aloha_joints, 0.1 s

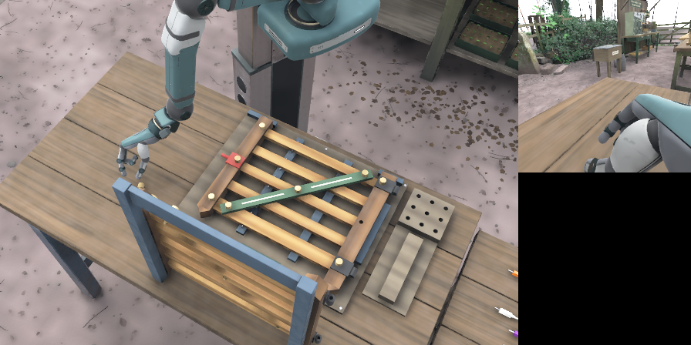R joints 91 67 104 -47 59, 83 -608 56, 50 -50 -70, -70 -71 0, 15, tips 15 26 125, 15 67 125, 6 44 74. Torso joints 797. Base. Camera 982 -746 1397, -45 28 -85, 54 84 0
[1.594, 1.172, 1.821, -0.827, 1.030, 0.15, 0.015, 0.026, 0.125, 0.015, 0.067, 0.125, 0.006, 0.044, 0.074, 0.797, 0.000, 0.000, 0.000]

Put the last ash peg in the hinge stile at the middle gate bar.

[1.582, 1.189, 1.820, -0.843, 1.031, 0.15, 0.015, 0.026, 0.125, 0.015, 0.067, 0.126, 0.006, 0.044, 0.074, 0.797, 0.000, 0.000, 0.000]
